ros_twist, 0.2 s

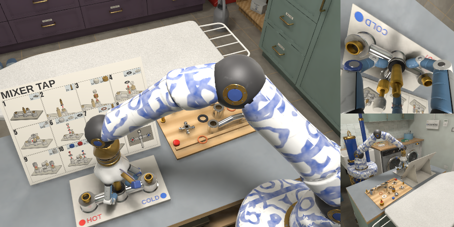R 366 430 56, 0 0 -100, 2 100 0, 43, tips 0 -30 133, 26 14 133, -25 14 132. Base. Camera -121 432 853, 64 -22 -73, -35 -94 -3

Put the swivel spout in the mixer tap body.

twist: {linear: {x: 0.002, y: -0.001, z: 0.045}, angular: {x: 0.00, y: 0.00, z: 0.00}}
gripper: {position: 0.042}
thumb: {thumb_x: 0.000, thumb_y: 0.006, thumb_z: 0.000}
index: {index_x: 0.000, index_y: 0.000, index_z: 0.000}
middle: {middle_x: 0.000, middle_y: 0.000, middle_z: 0.000}
cmd_vel: {linear: {x: 0.000, y: 0.000}, angular: {z: 0.00}}
